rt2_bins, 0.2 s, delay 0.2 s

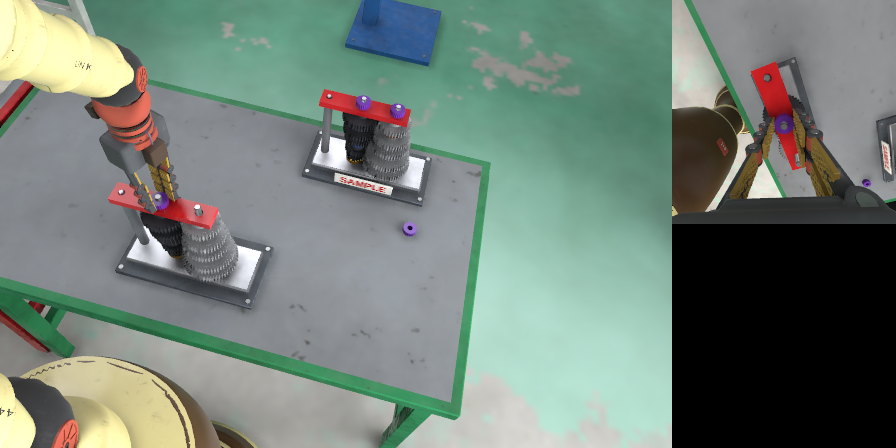R 466 95 230, -1 1 -100, 96 -26 -1, 30. Base. Camera 31 -310 1007, 53 9 -85, 28 -96 7

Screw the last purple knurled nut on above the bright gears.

0 128 128 128 128 128 128 166 128 128 128
